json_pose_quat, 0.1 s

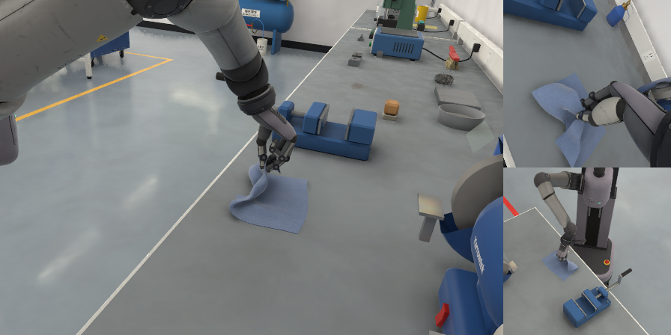R 524 -118 861, -15 6 -99, 91 -38 -16, 0, tips 12 32 105, 21 41 105, 4 40 106, -8 36 47. Camera 161 -702 1197, 44 78 -45, 89 -45 8
{"arm": {"position": [0.524, -0.118, 0.861], "rotation": [0.068, -0.829, -0.553, 0.047], "gripper": 0.000, "thumb": [0.012, 0.032, 0.105], "index": [0.021, 0.041, 0.105], "middle": [0.004, 0.040, 0.106], "ring": [-0.008, 0.036, 0.047]}}

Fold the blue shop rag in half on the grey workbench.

{"arm": {"position": [0.514, -0.110, 0.862], "rotation": [0.052, -0.831, -0.553, 0.036], "thumb": [0.014, 0.045, 0.100], "index": [0.019, 0.036, 0.103], "middle": [0.004, 0.034, 0.102]}}
